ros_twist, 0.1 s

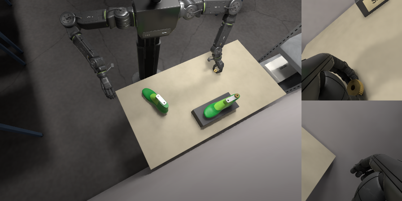R 442 -363 232, 33 7 -94, 92 19 34, 73, tips 12 -4 105, 17 81 106, 3 82 105, -11 82 102, -23 82 89. L 311 516 14, 0 0 -100, -83 -55 0, 24, tips 12 -21 104, 20 -57 105, 5 -57 105, -8 -34 51, -17 -33 47. Base. Camera 875 -235 1099, -35 11 -93, 22 97 3

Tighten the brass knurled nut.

right_twist: {linear: {x: 0.000, y: 0.000, z: 0.000}, angular: {x: 0.00, y: 0.00, z: 0.00}}
right_gripper: {position: 0.073}
right_thumb: {thumb_x: 0.000, thumb_y: 0.000, thumb_z: 0.000}
right_index: {index_x: 0.000, index_y: 0.000, index_z: 0.000}
right_middle: {middle_x: 0.000, middle_y: 0.000, middle_z: 0.000}
right_ring: {ring_x: 0.000, ring_y: 0.000, ring_z: 0.000}
right_little: {little_x: 0.000, little_y: 0.000, little_z: 0.000}
left_twist: {linear: {x: 0.000, y: 0.000, z: 0.031}, angular: {x: 0.00, y: 0.00, z: 0.00}}
left_gripper: {position: 0.009}
left_thumb: {thumb_x: 0.000, thumb_y: 0.000, thumb_z: 0.000}
left_index: {index_x: 0.000, index_y: 0.000, index_z: 0.000}
left_middle: {middle_x: 0.000, middle_y: 0.000, middle_z: 0.000}
left_ring: {ring_x: 0.001, ring_y: 0.001, ring_z: -0.015}
left_little: {little_x: -0.005, little_y: 0.000, little_z: -0.016}
cmd_vel: {linear: {x: 0.000, y: 0.000}, angular: {z: 0.00}}
